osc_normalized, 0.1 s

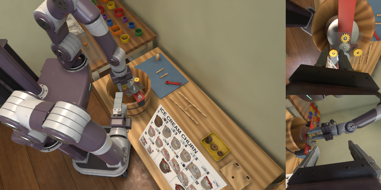R 331 -37 391, -6 100 0, 0 0 100, 94. L 300 122 264, 0 0 -100, 90 44 0, 35. Base. Camera 504 -405 1078, -11 50 -86, 99 9 -8

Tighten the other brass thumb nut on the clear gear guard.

[0.000, 0.000, 0.000, 0.000, 0.000, 0.000, -1.00, -0.002, 0.003, -0.005, 0.000, -0.003, 0.331, 0.26, 0.000, 0.000, 0.000]
